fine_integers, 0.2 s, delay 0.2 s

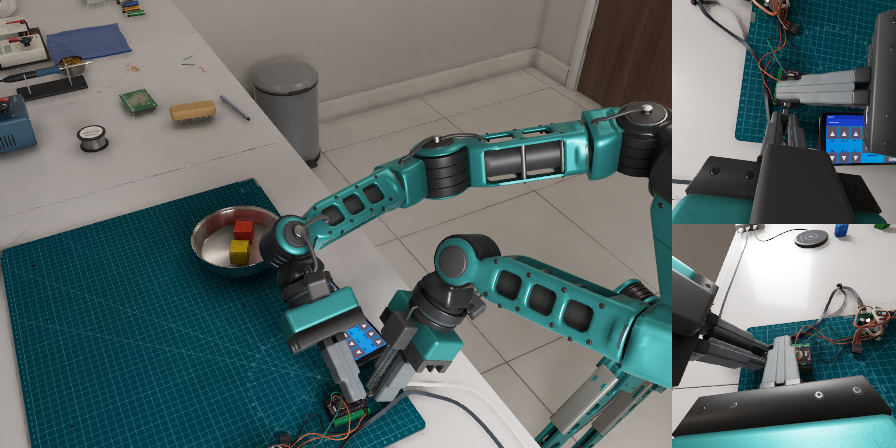R 596 -117 34, -4 83 -56, 100 6 1, 0. L 554 -115 21, 50 -2 -87, -4 -100 0, 10. Camera 837 321 726, -34 -69 -64, -89 45 -1
59635,-11745,3408,-15728,-16767,-8513,0,55429,-11492,2084,30262,-583,8031,997

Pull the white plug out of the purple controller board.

59623,-11772,2523,-15847,-16816,-8336,22,55079,-11489,1944,30267,-594,8006,0
